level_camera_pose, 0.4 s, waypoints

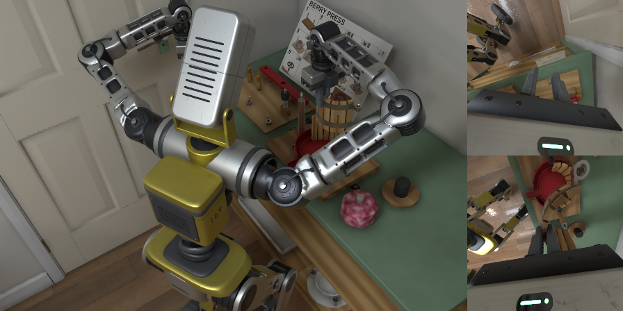R 165 892 1046, 0 100 0, 87 0 49, 8. L -229 947 1327, 0 100 1, 3 -1 100, 28. Base. Camera 1198, -7 72 69, 100 9 0
R541723511500600500587500549008 L443737582500600501503499600028 B500500500

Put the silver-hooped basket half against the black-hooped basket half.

R528735516501600500586500551000
